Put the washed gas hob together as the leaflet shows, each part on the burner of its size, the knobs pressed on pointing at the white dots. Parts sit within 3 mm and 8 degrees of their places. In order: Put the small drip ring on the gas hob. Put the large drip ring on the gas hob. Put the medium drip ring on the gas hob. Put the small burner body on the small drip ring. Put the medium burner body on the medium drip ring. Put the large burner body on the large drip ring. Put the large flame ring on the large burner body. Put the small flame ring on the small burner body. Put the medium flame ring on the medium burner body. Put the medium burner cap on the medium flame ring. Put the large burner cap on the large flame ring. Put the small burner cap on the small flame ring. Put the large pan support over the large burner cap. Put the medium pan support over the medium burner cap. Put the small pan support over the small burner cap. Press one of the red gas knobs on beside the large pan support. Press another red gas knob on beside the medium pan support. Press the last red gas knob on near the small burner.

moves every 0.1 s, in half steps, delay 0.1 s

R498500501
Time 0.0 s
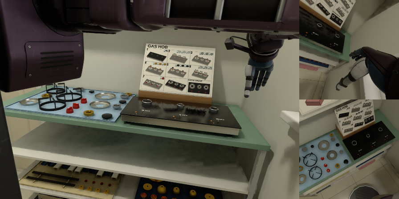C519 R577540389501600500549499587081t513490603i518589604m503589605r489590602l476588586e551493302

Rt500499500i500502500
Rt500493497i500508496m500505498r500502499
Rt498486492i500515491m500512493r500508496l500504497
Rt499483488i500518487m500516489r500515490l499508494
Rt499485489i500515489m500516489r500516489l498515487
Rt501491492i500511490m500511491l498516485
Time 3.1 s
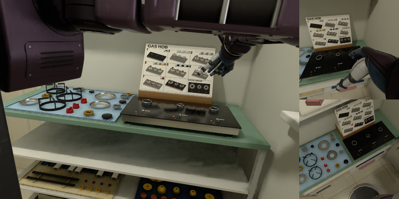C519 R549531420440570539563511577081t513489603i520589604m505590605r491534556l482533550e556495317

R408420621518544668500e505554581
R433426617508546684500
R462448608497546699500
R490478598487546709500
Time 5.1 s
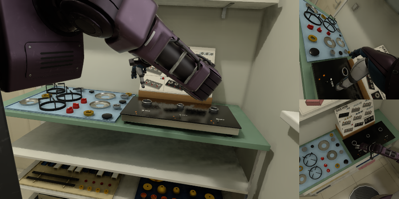C519 R490555458502598521455482587081t513489603i520589604m505590605r491534556l482533550e536531374

R484500493492500506500
hold
hold
hold
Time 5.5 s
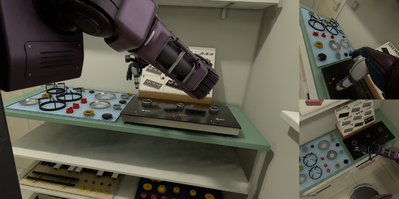C519 R485556456495599514457485589081t513489603i520589604m505590605r491534556l482533550e535531375

hold
hold
R496498501
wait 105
B502501505
B505503514
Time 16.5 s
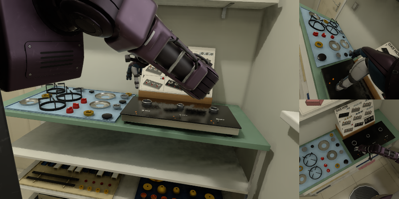C519 R485556456495599514457485589081t513489603i520589604m505590605r491534556l482533550e535531375

B509506525
B513509535
B516511545
B519513554
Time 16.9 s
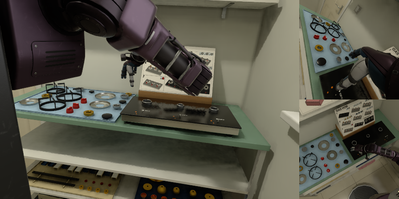C519 R477555463494599514451485586081t513489603i520589604m505590605r491534556l482533550e532531385

B522516563
B525518570
B527519576
B528520579
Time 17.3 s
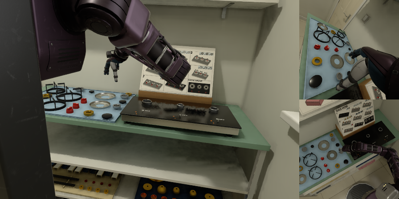C519 R454555479492599512437485576081t513489603i520589604m505590605r491534556l482533550e521531412

B529521582
B529522584
B529522584
B529521582
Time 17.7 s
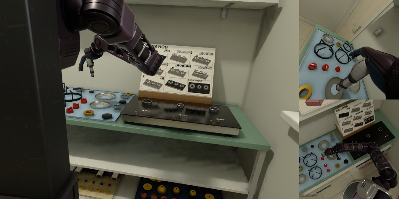C519 R419556494489599510421485559081t513489603i520589604m505590605r491534556l482533550e500531444

B528520579
B526519574
B523517566
B521515559
